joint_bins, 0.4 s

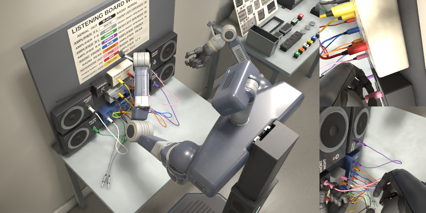R joints 64 60 -41 99 94 -102 134, 474 -239 384, 38 92 -9, 9 -14 -99, 12, tips 18 28 107, 18 66 107, 7 43 74, -10 40 66, -21 39 59. L joints -11 71 -33 58 41 -89 156, 627 -134 320, 42 -82 -38, 2 -41 91, 0, tips 16 -36 105, 18 -58 108, 6 -45 62, -10 -44 55, -22 -42 51. Torso joints 570. Base. Camera -272 718 1571, 42 -45 -79, -71 -70 2

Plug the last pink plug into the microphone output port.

128 128 128 128 128 128 128 31 128 128 128 128 128 128 128 128 128 128 128 128 128 128 128 128 128 128 129 128 128 128 1 128 128 128 128 128 128 128 128 128 128 128 128 128 128 128 128 128 128 128
